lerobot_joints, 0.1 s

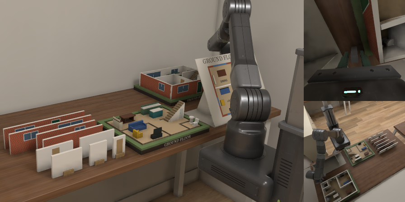R joints 37 54 63 0 63 -113, 517 -425 850, 0 0 -100, 97 -23 0, 36. Torso joints 410. Base. Camera -667 1121 1460, 70 -63 -35, -65 -76 6
{"j1.pos": 36.9, "j2.pos": 54.3, "j3.pos": 62.6, "j4.pos": -0.1, "j5.pos": 62.9, "j6.pos": -113.3, "grip.pos": 33, "t1.pos": 409.9, "forward.pos": 0.0, "left.pos": 0.0, "turn_left.pos": 0.0}

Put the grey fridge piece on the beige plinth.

{"j1.pos": 36.9, "j2.pos": 54.5, "j3.pos": 62.3, "j4.pos": -0.1, "j5.pos": 63.0, "j6.pos": -113.3, "grip.pos": 12, "t1.pos": 409.9, "forward.pos": 0.0, "left.pos": 0.1, "turn_left.pos": 0.0}
